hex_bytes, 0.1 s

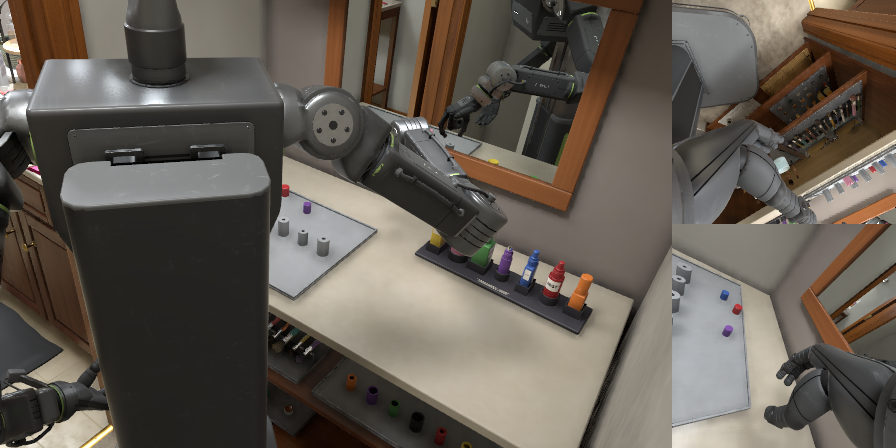R 153 648 1140, 0 100 0, -22 0 98, 35, tips 13 16 105, 20 63 106, 5 63 105, -8 33 55, -18 33 50. L -328 806 703, 52 -22 82, -22 -97 -12, 81, tips 13 10 103, 18 -89 104, 3 -90 105, -11 -90 102, -24 -88 86. Base. Camera 1621, 4 56 83, 100 -8 0

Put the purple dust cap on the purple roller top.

8D28D68197EF7FF769928800800800800800800800800800800800800800800800800800800800800800000800800800800800800800800800800800800800800800800800800
